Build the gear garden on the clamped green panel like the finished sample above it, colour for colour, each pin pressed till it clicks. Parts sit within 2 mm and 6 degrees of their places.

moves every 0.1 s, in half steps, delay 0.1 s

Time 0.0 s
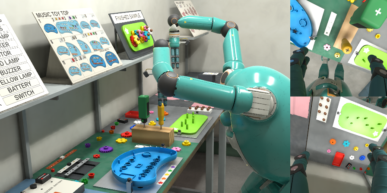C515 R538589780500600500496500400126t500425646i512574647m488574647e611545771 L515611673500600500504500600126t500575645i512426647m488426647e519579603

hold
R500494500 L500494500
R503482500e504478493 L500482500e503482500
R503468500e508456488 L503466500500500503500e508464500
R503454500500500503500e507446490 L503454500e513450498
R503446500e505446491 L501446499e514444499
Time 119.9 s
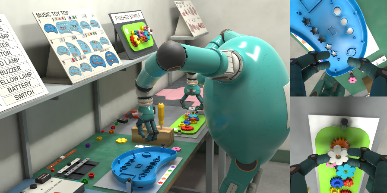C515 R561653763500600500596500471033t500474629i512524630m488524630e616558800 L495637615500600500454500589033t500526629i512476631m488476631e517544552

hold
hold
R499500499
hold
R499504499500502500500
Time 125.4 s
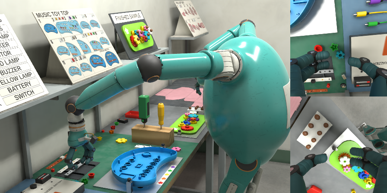C515 R577636775500600500539500408043t500469630i512529631m488530631e641545795 L434649580500600501454501411035t500527630i512475631m488475631e499556568

L489514503500428500500
L489516503500428500500
L489514503500428500500
L487514505500428500500
L487516505500430500500
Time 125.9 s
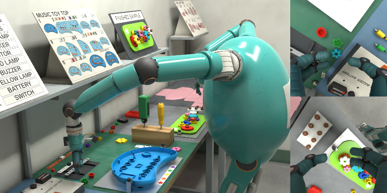C515 R577636775500600500539500408043t500469630i512529631m488530631e641545795 L431652581500600501521501402035t500527630i512475631m488475631e496559572

L486518506500432500500e484512526
L487520505500436500500
L490518505500450500500
L496518502500466500500
L497510500499484501500
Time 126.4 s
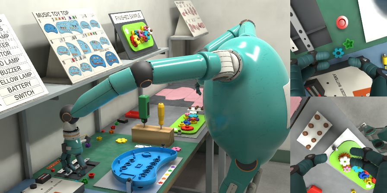C515 R577637775500600500539500408043t500469630i512529631m488530631e641545795 L428657582500600501572500431035t500527630i512475631m488475631e493563578

hold
L500500500500500500500
hold
hold
L501520499
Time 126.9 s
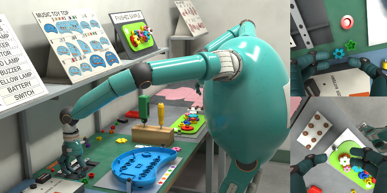C515 R577636775500600500539500408043t500469630i512529631m488530631e641545795 L427659583500600500577500437035t500527630i512475631m488475631e493564579

L501536499
L501538499
L499528499500498500500
L500520497
L501516499
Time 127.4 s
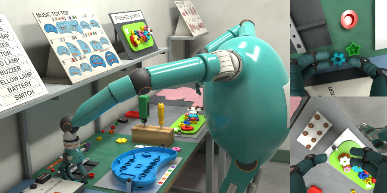C515 R577637775500600500539500408043t500469630i512529631m488530631e641545795 L427666582500600500578500437035t500527630i512475631m488475631e492570581

L501510499
hold
hold
Li500499500
Lt500495500i500504500m500504500
Li500505500m500505500
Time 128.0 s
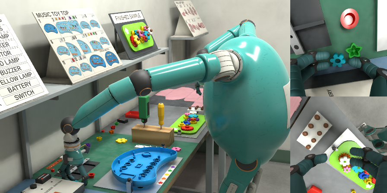C515 R577637775500600500539500408043t500469630i512529631m488530631e641545795 L428667582500600500578500437035t500527629i512475630m488475630e492571581

hold
Lt500497500i500504500m500505500
Li500504501m500504501
Lt500498501i500504501m500504501
Lt500502501i500504501m500499501
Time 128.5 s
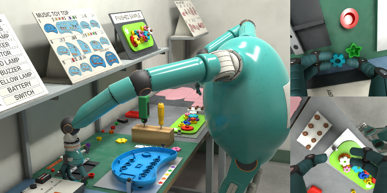C515 R577637775500600500539500408043t500469630i512529631m488530631e641545795 L427667582500600500578500437024t500522629i512481630m488481630e492571581

Lt500501500i500501500m500501500
Lt500498499i500501499m500502499
Lt500496499i500501499
hold
L501504499i500502500m500503500
L501494499
L504482501
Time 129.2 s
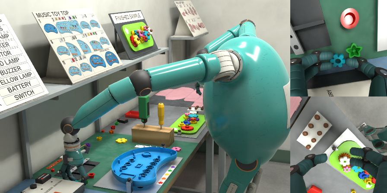C515 R577637775500600500539500408043t500469630i512529631m488530631e641545795 L427667582500600500578500437023t500521629i512482630m488482630e492572581

L512466517500504500500t500496499i500503499m500504499
L527458539500510500500
L545458566500516500500
L562466590500524500500
L569478605500530497500
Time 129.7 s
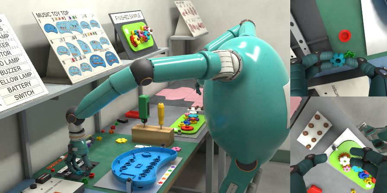C515 R577636775500600500539500408043t500469630i512529631m488530631e641545795 L433659590500600500573500432022t500521629i512482630m488482631e494559576

L570490613500532497500
L566496618500536500500
L560500621500538500500e482482543
L552506627501540499500e474492563
L540514627500542497500
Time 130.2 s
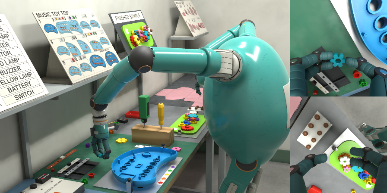C515 R577636775500600500539500408043t500469630i512529631m488530631e641545795 L452656621499600500548500412022t500521629i512482630m488482631e493549581

L530516626501546499500
L525518624501546499500
L519514627500546500500
L519514632500548500500
L519512632501550501500
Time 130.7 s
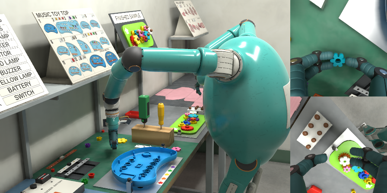C515 R577636775500600500539500408043t500469630i512529631m488530631e641545795 L460659656500600500507500400022t500521629i512482630m488482631e486554604

L522508632501550501500
L521506634500550500500
L522506635500550500500
L535502627500548500500
L549496618501548501500
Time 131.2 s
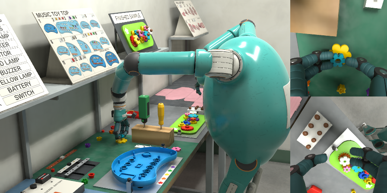C515 R577636775500600500539500408043t500469630i512529631m488530631e641545795 L466662692501600500460500408022t500521629i512482630m488482631e488564633

L568490606501548501500
L586488590501546501500
L603484568501544501500e525480553
L618482546500542500500e520468540
L626482529500540500500
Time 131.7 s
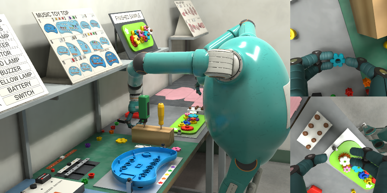C515 R577637775500600500539500408043t500469630i512529631m488530631e641545795 L487659719500600500424500435022t500521629i512482630m488482631e496565654

L631482517501538499500
L634482512501534499500
L633482506500532500500
L629484502500528500500
L617486500499524499500
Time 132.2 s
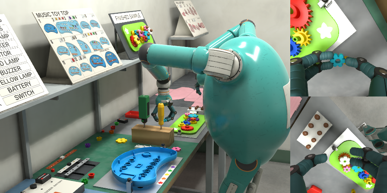C515 R577636775500600500539500408043t500469630i512529631m488530631e641545795 L523654723500600500406500465022t500521629i512482630m488482631e502557663

L585494499499516499500
L552500499501510499500
L525502499
hold
L500500500499500499500
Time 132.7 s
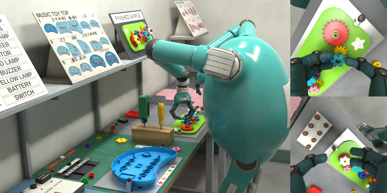C515 R577637775500600500539500408043t500469630i512529631m488530631e641545795 L543653723500600501402500478022t500521629i512483630m488482631e508554670

hold
hold
L496506499500506500500
L491510498500514500500
L490508499500516500500
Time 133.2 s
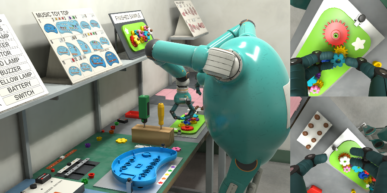C515 R577636775500600500539500408043t500469630i512529631m488530631e641545795 L543653723501600500402501480022t500521629i512483630m488482631e508555670

L493504499500514500500
L497506500
L499508499
L500510500
L500512500
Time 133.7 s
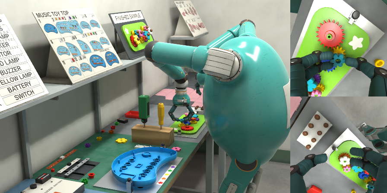C515 R577636775500600500539500408043t500469630i512529631m488530631e641545795 L542655723501600500401501489022t500521629i512483630m488482631e508556670

L499514499
L497514497
L497508497
hold
hold
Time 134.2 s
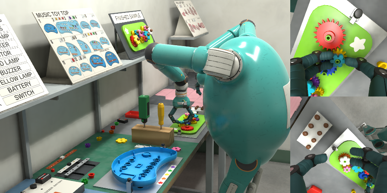C515 R577637775500600500539500408043t500469630i512529631m488530631e641545795 L542658723501600500401501489022t500521629i512482630m488482631e508558670

L496502499499502501500t500498499i500502500m500502499
L496500499t500501500i500501500m500501500
Lt500502500i500499500m500499500
L497498497t500503500i500497499m500498500
L497486497t500504501i500496500m500496500
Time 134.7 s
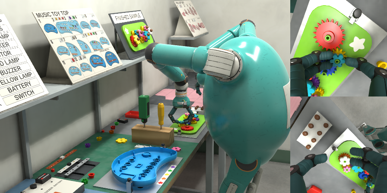C515 R577637775500600500539500408043t500469630i512529631m488530631e641545795 L542658723500600500401500490024t500522629i512481631m488481631e508558670

L493474499t500508500i500491499m500492499
L473470502500506500500t500512504i500485505m500483504
L446474502500516500500t500511504m500487504
L407482504500532500500t500507504
L377494503500544500500m500499501
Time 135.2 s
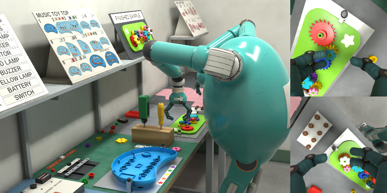C515 R577636775500600500539500408043t500469630i512529631m488530631e641545795 L535652723500600500400500496050t500534633i512467634m488466634e505555667

L368510501500554500500
L368522498500562500500
L368530498500566500500
L367532497500570500500
L371530487501572501500
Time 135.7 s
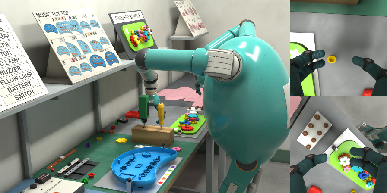C515 R577636775500600500539500408043t500469630i512529631m488530631e641545795 L500655723501600499411501545055t500537635i512465635m488464635e497564657

L377524477501570501500
L391518453501566501500
L412514433501560501500
L442506400500556503500
L474500378501554501500
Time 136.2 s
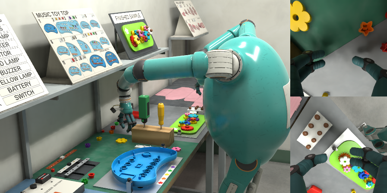C515 R577637775500600500539500408043t500469630i512529631m488530631e641545795 L468661713501600500454501589055t500537635i512465635m488464635e494574650

L495488384501544501500
L505480412500530500500
L505484450499516499500e491472454
L503496479499506499500
hold
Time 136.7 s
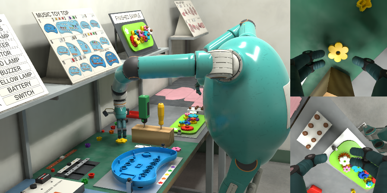C515 R577636775500600500539500408043t500469630i512529631m488530631e641545795 L466658688500600500488500599055t500537634i512465635m488464635e486565624

hold
L500500500
hold
L500502500
L499512501
L496522504
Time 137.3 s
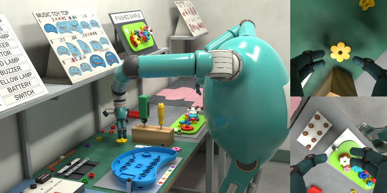C515 R577636775500600500539500408043t500469630i512529631m488530631e641545795 L466659687500600500488500599055t500537634i512465635m488464635e486565624

L497528503
L499528501
L499528501
L499526501
L499516499
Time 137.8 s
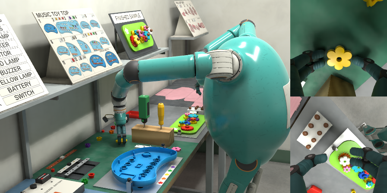C515 R577636775500600500539500408043t500469630i512529631m488530631e641545795 L465666688500600500488500599055t500536634i512464635m488464635e486570626

L500516497
hold
hold
Lt500499499i500504496m500504496
Lt500495496i500506496m500506496
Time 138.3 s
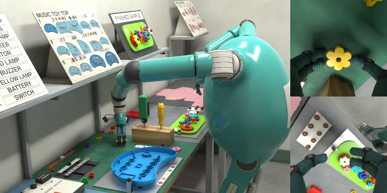C515 R577637775500600500539500408043t500469630i512529631m488530631e641545795 L465666688500600500488500599055t500536633i512464634m488464634e486571627

Li500506497m500506497
Li500505499m500505499
Lt500501502i500505500m500505500
Lt500501503i500501500m500501500
Lt500497502i500501499m500502499
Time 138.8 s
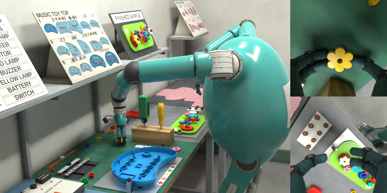C515 R577636775500600500539500408043t500469630i512529631m488530631e641545795 L465667688500600500488500599046t500534630i512471630m488471630e486571627

Lt500494501i500503499m500503499
Lt500495501
Lt500495498i500505499m500505499
hold
Lt500495498
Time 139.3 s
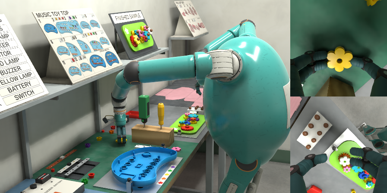C515 R577637775500600500539500408043t500469630i512529631m488530631e641545795 L465667688500600501488499599044t500532630i512471630m488471630e486571627

L501494496
L501482499
L499478518500498500500
L502484542500494500500
L506494576500486500500
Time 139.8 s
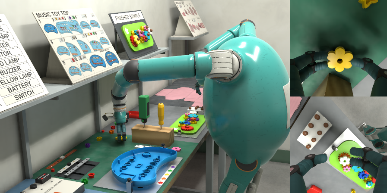C515 R577636775500600500539500408043t500469630i512529631m488530631e641545795 L465664690500600500487500599044t500532630i512471630m488471630e486569627

L508498606500478500500
L523500614500472500500
L540498607499470501500
L558490576499468501500
L578482545501468501500
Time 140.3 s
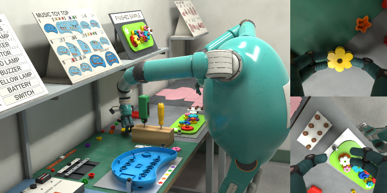C515 R577636775500600500539500408043t500469630i512529631m488530631e641545795 L472663717500600499464501593044t500532630i512471630m488471630e495575651

L598476512501466501500
L614472491500460500500e488442486
L621472481501458499500
L625474479500458497500
L607480479499464499500
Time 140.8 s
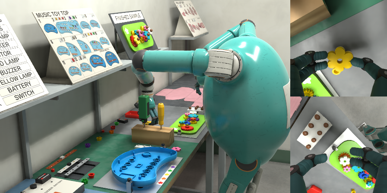C515 R577636775500600500539500408043t500469630i512529631m488530631e641545795 L502656718499600500434499575044t500532630i512471630m488471630e495563652

L584486483499470499500
L560490488500478497500
L544492491499484499500
L556494495500484500500
L583496498500478500500
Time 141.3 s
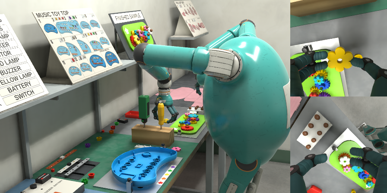C515 R577636775500600500539500408043t500469630i512529631m488530631e641545795 L521652714499600500418500557044t500532630i512471630m488471630e496556654

L600498497499476499500e529488543
L605498496500476497500
L586502495500482497500
L558506496500490500500
L530506497
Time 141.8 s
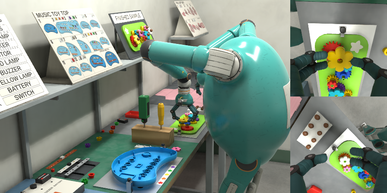C515 R577636775500600500539500408043t500469630i512529631m488530631e641545795 L545652713500600500409500541044t500532630i512471630m488471630e503554664

Lt500494497
hold
hold
L501506499
L503512497500502500500
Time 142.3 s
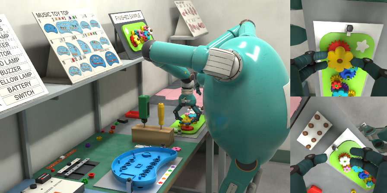C515 R577636775500600500539500408043t500469630i512529631m488530631e641545795 L548653712500600500408500540044t500532629i512471630m488471630e505555666

L501514499500504500500
L500512500
L499510499
L500512497
L501514499
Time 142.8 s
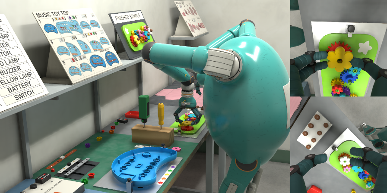C515 R577636775500600500539500408043t500469630i512529631m488530631e641545795 L548656712500600500409500541044t500532629i512471630m488471630e505557667

L501516499
L501510499
hold
hold
Lt500497500i500502500m500502500
L500500500t500499500i500500501m500500501
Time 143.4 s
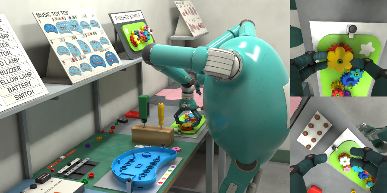C515 R577637775500600500539500408043t500469630i512529631m488530631e641545795 L548658712500600500409500542044t500532629i512471630m488471630e505559667

Lt500501500i500498500m500498500
L500498500t500503501i500497500m500497500
L500488500t500504503i500496502m500496502
L500478497i500497503m500497503
L495476482500506500500t500501502i500497503m500497503
L489478462500516500500
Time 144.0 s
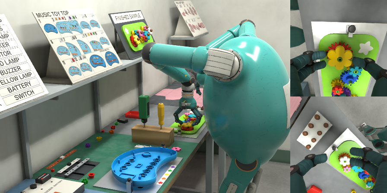C515 R577636775500600500539500408043t500469630i512529631m488530631e641545795 L548656712500600500409500541053t500536631i512467632m488467632e505557666

L477488430500532500500t500499501
L469498401500550500500e462472438
L470500388500562500500e463468431
L474498384499568499500e467468429
L473504385499572499500e470474426
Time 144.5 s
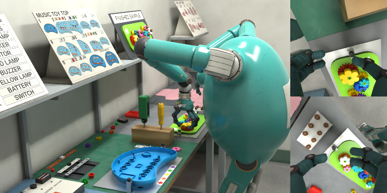C515 R577636775500600500539500408043t500469630i512529631m488530631e641545795 L542653691500600500430499571053t500536633i512465634m488465634e496550653

L467510385499572501500e473480423
L463512390499564501500e478480420
L462514400499556499500e484482423
L469520428499538499500e488494442
L477524457499520501500e492508468
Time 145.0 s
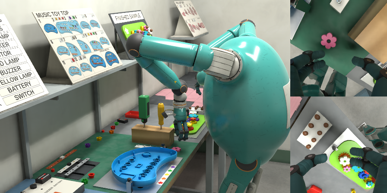C515 R577636775500600500539500408043t500469630i512529631m488530631e641545795 L532655661500600500485500599053t500536633i512465634m488465634e489544631

L485516481499508501500
L496504496
L500500500
hold
L500504500t500497497i500504497m500504497
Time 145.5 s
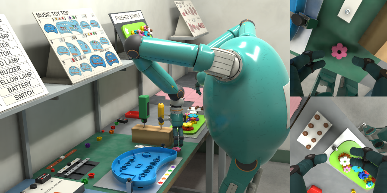C515 R577637775500600500539500408043t500469630i512529631m488530631e641545795 L529658655500600500494500600053t500536633i512465634m488465634e488545626

L497520500500502500500t500497499i500502500m500502500
L494534500500504500500t500493498i500505499m500505499e491540495
L496536499t500499500i500501500m500501500e491546486
L499528499t500496499i500504498m500504498e494538486
L500520500t500493498i500506497m500507497e495526493
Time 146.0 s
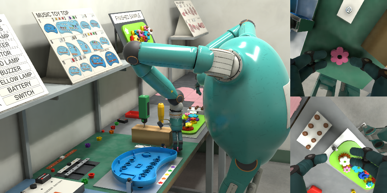C515 R577637775500600500539500408043t500469630i512529631m488530631e641545795 L528664655500600499496501600044t500530631i512469633m488469633e487552625

L500518500t500502499i500499499m500499499
L500510500m500497499
hold
Lt500504501i500496501m500495501
Li500495501
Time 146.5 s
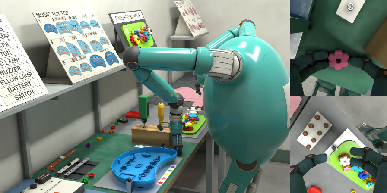C515 R577637775500600500539500408043t500469630i512529631m488530631e641545795 L528667655500600500496500600042t500531629i512472630m488471630e486556624

Lt500496501i500502501m500502501
Lt500494501i500504501m500504501
hold
Li500504501m500504501
Lt500502501i500501501m500504501
Lt500503500i500499500m500505500
Lt500500499i500501500m500501500
Lt500497499i500502500m500501500
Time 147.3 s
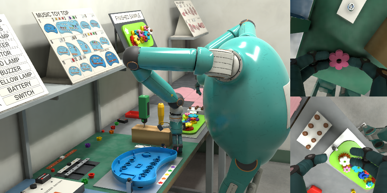C515 R577637775500600500539500408043t500469630i512529631m488530631e641545795 L528667655500600500496500600036t500528629i512475630m488475630e486556624

Lt500495498i500504499m500502499
Lt500495499
Lt500495499i500505499m500504499
L500502500m500504500
L500492500
L503484500t500495499
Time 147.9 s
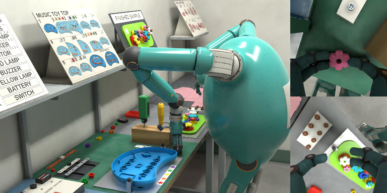C515 R577637775500600500539500408043t500469630i512529631m488530631e641545795 L528667655500600500496500600034t500526629i512476630m488475630e486556624

L517480511500508500500
L534486526500520500500
L551496547500538500500e519502588
L561502567500554500500e533500618
L548494580500564500500e544478617
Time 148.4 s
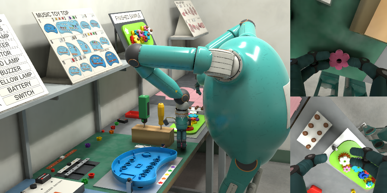C515 R577636775500600500539500408043t500469630i512529631m488530631e641545795 L537664662500600500518500598034t500526629i512476630m488475630e488554634

L529482584500568500500e552454600
L512472582500570500500e554436580
L506466576501570499500i500505499m500505499e555432562
L511464573500570497500e553440552
L520464573500572500500
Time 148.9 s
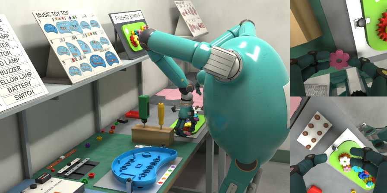C515 R577637775500600500539500408043t500469630i512529631m488530631e641545795 L543658684500600500574500568033t500526629i512476630m488476630e502542660

L527472571500572500500
L526480573500570500500
L516488574501572499500
L503494576501572499500
L490498581500572500500
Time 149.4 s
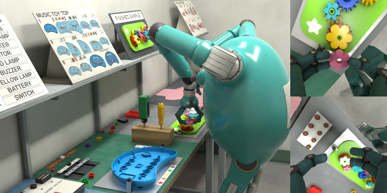C515 R577636775500600500539500408043t500469630i512529631m488530631e641545795 L549652705500600500600500507033t500526629i512476630m488476630e513537670

L485500584500570500500
L488498590500568500500
L495498588501562501500
L500504571503544500500
L502510548503526500500
